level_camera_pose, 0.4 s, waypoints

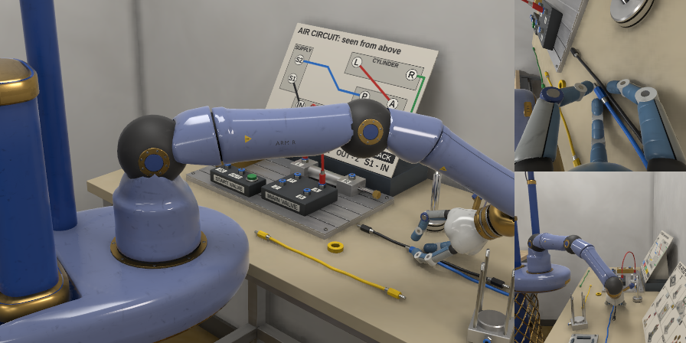R 319 711 1287, -58 60 56, 43 80 -42, 23, tips 0 -20 147, 17 10 146, -18 5 145. Base. Camera 731, 0 40 92, 100 0 0
R580678572442560556543580458023t500500500i500500500m500500500 B500500500

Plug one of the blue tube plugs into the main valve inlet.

R580679572443560556543580458017t500505500i496499500m505503502
